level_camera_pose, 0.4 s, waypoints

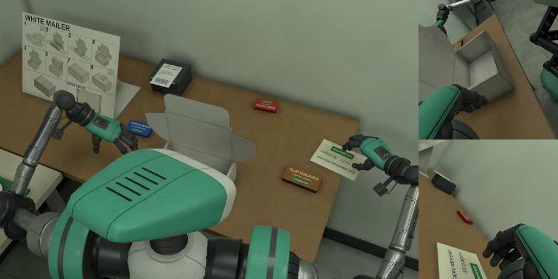R 372 1039 796, -33 82 46, -39 -56 73, 40, tips 15 19 125, 21 76 126, 4 71 125, -13 72 122, -27 74 109. L -345 987 801, 1 100 0, -97 1 23, 96, tips 15 12 123, 21 -103 125, 4 -106 125, -13 -107 122, -28 -105 102. Base. Camera 1094, -4 76 65, 100 6 0
R593760449467582546461444573040t500500500i500500500m500500500r500500500l500500500 L414747450501600500403501523096t500500500i500500500m500500500r500500500l500500500 B500500500

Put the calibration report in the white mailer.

R601765440438565544448424539035t500504500i500496500r500501500 Lt500500501i500498500
